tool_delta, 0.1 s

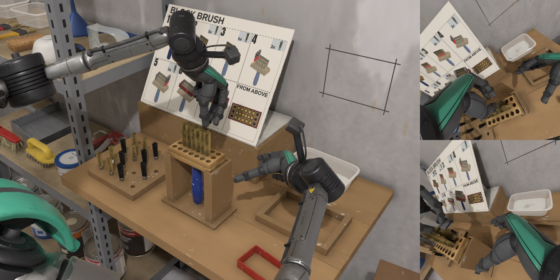R 86 545 756, -79 47 39, 52 17 84, 96, tips 15 -12 123, 21 106 124, 4 106 125, -12 107 122, -28 104 102. L -5 453 813, -11 98 -16, -54 -19 -82, 12, tips 15 -32 124, 24 -59 125, 6 -61 126, -10 -41 59, -22 -41 53. Base. Camera 692, -1 53 85, 100 1 0

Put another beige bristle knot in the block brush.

R500500500t500500500i500500500m500500500r500500500l500500500 L488501490500500500509t500506500i499492500m500493500r500501505l500501503 B500500500
